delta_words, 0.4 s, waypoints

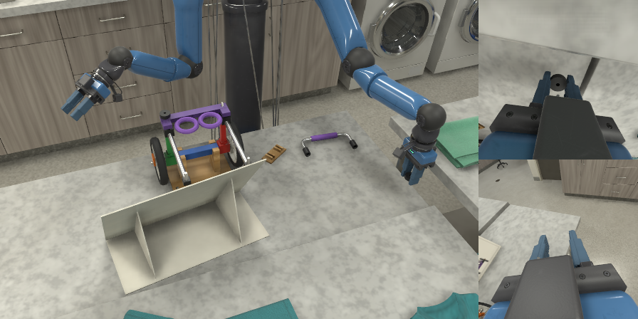R -503 852 1126, -61 42 -67, -74 0 67, 40. L 515 988 991, 0 100 -1, 33 -1 -94, 29. Base. Camera 1062, 0 68 73, 100 0 0

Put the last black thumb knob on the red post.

R up 98 away 1 L up 102 tipaway 0 close 4 B500500500
